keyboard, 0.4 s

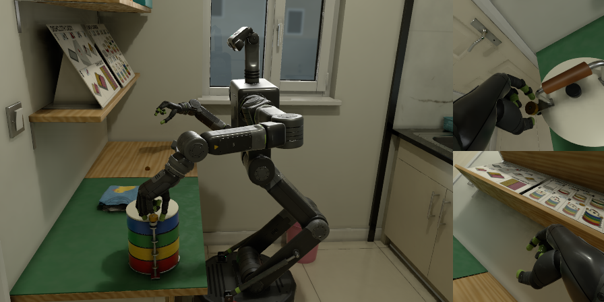R -327 461 1929, -61 57 -54, -43 -82 -38, 26, tips 15 18 124, 15 75 125, 7 43 74, -10 40 66, -22 39 59. L -184 501 949, 0 100 0, 93 0 37, 15, tips 5 -26 124, 26 -69 125, 7 -44 74, -10 -42 67, -21 -39 60. Base. Camera 700, 1 31 95, 100 -3 0

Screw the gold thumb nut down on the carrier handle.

L> x15 thumb 8 -13 -1 index -6 13 -3
